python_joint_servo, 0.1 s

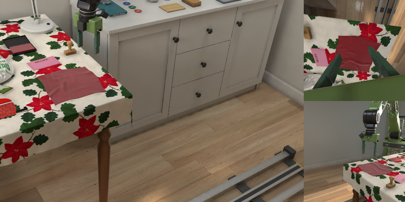R joints -1 48 80 0 52 6, 995 22 894, 0 0 -100, -8 -100 0, 77. Torso joints 580. Camera -146 -850 1645, 74 36 -57, 49 -87 8
arm.servo_j([-0.024, 0.842, 1.398, -0.001, 0.902, 0.106])
arm.gripper.move(0.077)
torso.move(0.580)

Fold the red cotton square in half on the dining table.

arm.servo_j([-0.047, 0.868, 1.368, -0.001, 0.906, 0.269])
arm.gripper.move(0.037)
